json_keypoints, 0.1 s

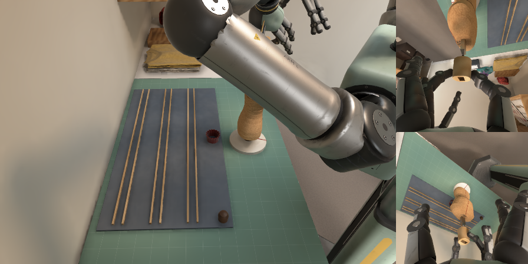R 368 -198 1255, -2 0 -100, -98 22 2, 126, tips 0 -76 145, 23 102 130, 0 74 147, -23 102 129. L 402 -66 1234, 15 -53 -84, 96 27 0, 30, tips 0 25 145, 23 -81 144, 0 -23 146, -23 -77 145. Base. Camera 85 694 1575, 45 -59 -67, -80 -60 0
{"right": {"points": [370.2, -198.6, 1374.7, 439.7, -214.3, 1253.6, 297.1, -182.3, 1255.9], "thumb": [0.0, -75.6, 145.1], "index": [23.0, 101.8, 130.0], "middle": [0.0, 74.0, 146.9], "ring": [-23.0, 102.4, 129.3]}, "left": {"points": [384.3, -2.9, 1334.7, 426.2, -59.2, 1234.2, 378.4, -72.8, 1234.2], "thumb": [0.0, 24.7, 144.6], "index": [23.0, -81.1, 144.1], "middle": [0.0, -22.8, 146.3], "ring": [-23.0, -77.0, 144.8]}, "base": [0.0, 0.0, 0.000]}

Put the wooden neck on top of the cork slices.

{"right": {"points": [370.0, -198.7, 1374.7, 439.6, -214.4, 1253.7, 297.0, -182.5, 1255.8], "thumb": [0.0, -75.4, 145.2], "index": [23.0, 103.6, 128.2], "middle": [0.0, 74.5, 146.9], "ring": [-23.0, 102.2, 129.9]}, "left": {"points": [383.7, -4.2, 1328.9, 419.4, -62.2, 1228.6, 386.2, -72.2, 1228.5], "thumb": [0.0, 12.1, 140.9], "index": [23.0, -80.8, 144.3], "middle": [0.0, -3.7, 140.1], "ring": [-23.0, -77.1, 144.7]}, "base": [-0.1, -0.1, 0.000]}
